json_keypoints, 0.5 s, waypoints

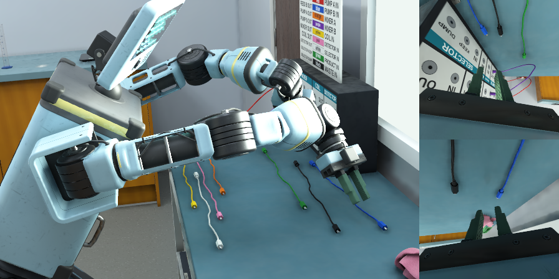R 709 -251 936, 27 -59 -76, 90 43 -1, 24. L 672 146 1023, 32 56 -76, -85 52 2, 24. Base. Camera 219 -1512 1540, 10 94 -32, 99 -13 -6
{"right": {"points": [676.2, -180.8, 1027.4, 689.4, -260.7, 936.2, 728.8, -241.7, 935.8]}, "left": {"points": [633.6, 78.8, 1114.1, 653.5, 157.5, 1023.1, 690.9, 134.7, 1022.1]}, "base": [0.0, 0.0, 0.000]}

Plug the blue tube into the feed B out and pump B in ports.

{"right": {"points": [705.2, -185.7, 1026.0, 717.5, -265.6, 934.7, 757.1, -246.9, 934.2]}, "left": {"points": [660.4, 75.5, 1030.7, 681.7, 153.2, 939.1, 718.9, 130.2, 938.7]}, "base": [0.0, 0.1, 0.000]}
